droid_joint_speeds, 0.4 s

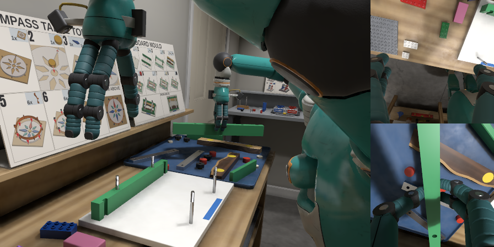R joints 97 110 -61 116 110 -94 -76, 391 -405 1002, 0 -1 -100, -32 95 0, 15, tips 0 -17 144, 12 16 146, -12 16 146. L joints 132 86 -75 89 -67 114 -52, 470 336 1149, 0 0 -100, 0 -100 0, 126, tips 0 75 145, 12 -74 147, -12 -74 147. Torso joints 409. Base. Camera 298 702 1218, 19 -96 -19, -98 -20 5

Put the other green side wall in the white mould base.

[0.10, -0.40, 0.17, 0.18, 0.01, -0.12, 0.01, 0.99, 0.000, 0.000, 0.000, 0.000, 0.000, 0.000, 0.000, 0.000, 0.000, 0.00, 0.00, 0.00, 0.00, 0.00, 0.00, 0.00, 0.00, 0.000, 0.000, 0.000, 0.000, 0.000, 0.000, 0.000, 0.000, 0.000, 0.000, 0.000, 0.000, 0.000]
